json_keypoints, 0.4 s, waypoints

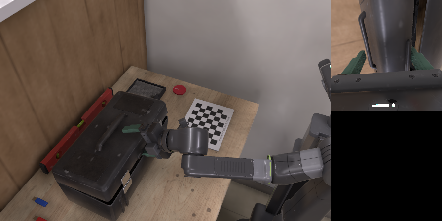R 108 -555 1086, 1 -88 -48, 0 48 -88, 92. Camera 620 -196 1866, -62 -30 -72, -43 90 -1
{"arm": {"points": [107.5, -449.8, 1142.8, 108.0, -582.0, 1135.1, 108.3, -528.7, 1036.5]}}

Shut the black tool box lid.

{"arm": {"points": [108.5, -447.2, 1141.0, 109.0, -579.4, 1132.9, 109.1, -526.0, 1034.6]}}
